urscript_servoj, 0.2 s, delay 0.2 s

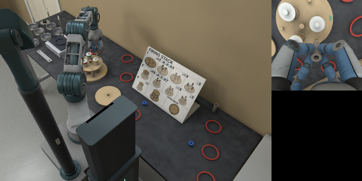R joints 27 23 47 62 0 71 34, 524 -462 935, 0 0 -100, 9 -100 0, 17, tips 0 -19 157, 18 0 157, 0 17 158, -19 0 158. Torso joints 594. Base. Camera -548 265 1907, 47 -48 -74, -72 -70 0
servoj([0.4758, 0.4097, 0.8239, 1.0841, -0.0034, 1.2349, 0.6019])
rq_move(228)
set_thumb([0.000, -0.019, 0.157])
set_index([0.018, 0.000, 0.157])
set_middle([0.000, 0.017, 0.158])
set_ring([-0.019, 0.000, 0.158])
set_torso([0.594])
set_base([0.000, 0.000, 0.0000])

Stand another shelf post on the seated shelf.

servoj([0.4733, 0.4120, 0.8459, 1.0940, 0.0068, 1.2016, 0.5993])
rq_move(251)
set_thumb([0.000, -0.010, 0.153])
set_index([0.008, -0.001, 0.153])
set_middle([-0.002, 0.003, 0.151])
set_ring([-0.005, -0.001, 0.151])
